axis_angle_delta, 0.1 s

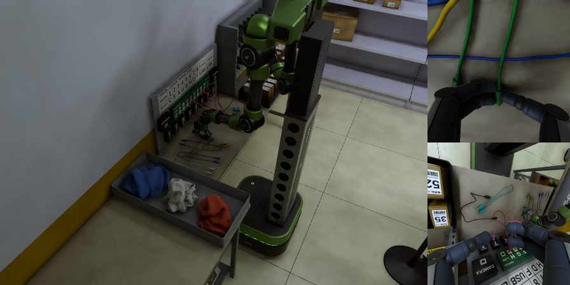R 300 -322 314, 10 46 -88, -24 87 43, 22, tips 0 -20 129, 12 19 131, -12 19 131. L 439 94 -1, -1 -17 -98, 99 14 -3, 4, tips 0 11 126, 12 -10 129, -12 -9 130. Base. Camera -434 1564 1490, 35 -66 -67, -88 -48 1

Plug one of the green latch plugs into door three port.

right position: 0.0 0.0 0.0; rotation: -0.91 0.41 -0.05 0.1; gripper: 2.3; thumb: 0.0 0.0 0.0; index: 0.0 0.0 0.0; middle: 0.0 0.0 0.0
left position: 0.0 0.1 0.2; rotation: -0.61 0.77 0.20 0.2; gripper: 0.0; thumb: 0.0 -0.8 -0.4; index: 0.0 0.6 -0.3; middle: 0.0 0.9 -0.5
